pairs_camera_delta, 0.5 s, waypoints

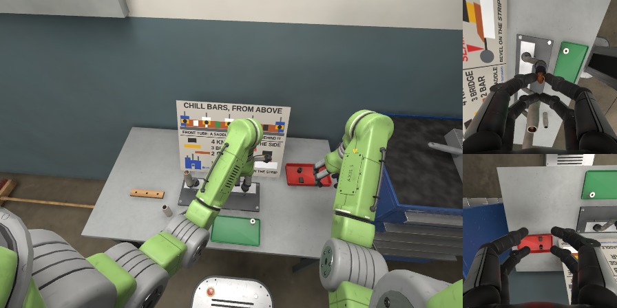R 319 86 703, 0 57 82, -100 -7 4, 35, tips 18 -26 146, 18 26 146, -18 26 146, -18 -25 146. L 36 89 771, 0 57 82, 5 82 -57, 9, tips 19 13 146, 18 -12 146, -18 -6 143, -18 6 143. Base. Head 5 55. Camera 1667, 0 -57 -82

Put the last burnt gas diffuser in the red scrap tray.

R: position x=+0 y=+0 z=+0 grip=+1 thumb thumb_x=+0 thumb_y=+0 thumb_z=+0 index index_x=+0 index_y=+0 index_z=+0 middle middle_x=+0 middle_y=+0 middle_z=+0 ring ring_x=+0 ring_y=+0 ring_z=+0 | L: position x=+0 y=+0 z=-2 rotation rx=-0.1 ry=-0.9 rz=-1.2 grip=-9 thumb thumb_x=+0 thumb_y=-8 thumb_z=-3 index index_x=+0 index_y=+11 index_z=-4 middle middle_x=+0 middle_y=+5 middle_z=-2 ring ring_x=+0 ring_y=-5 ring_z=-2 | base forward=+0 left=+0 turn_left=+0.0 | head pan=+0.1 tilt=+0.0
